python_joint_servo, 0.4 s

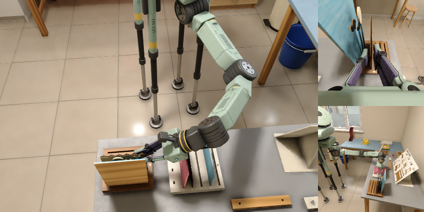R joints -12 76 62 72 69 76 50, 751 -400 128, -26 -79 -56, -96 28 5, 13. Torso joints 555. Base. Camera 1125 -472 924, -55 19 -81, 35 94 -1
arm.servo_j([-0.209, 1.320, 1.082, 1.256, 1.197, 1.334, 0.866])
arm.gripper.move(0.013)
torso.move(0.555)
base.move(0.000, 0.000, 0.000)

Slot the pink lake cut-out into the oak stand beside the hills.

arm.servo_j([-0.234, 1.328, 1.075, 1.270, 1.192, 1.343, 0.853])
arm.gripper.move(0.015)
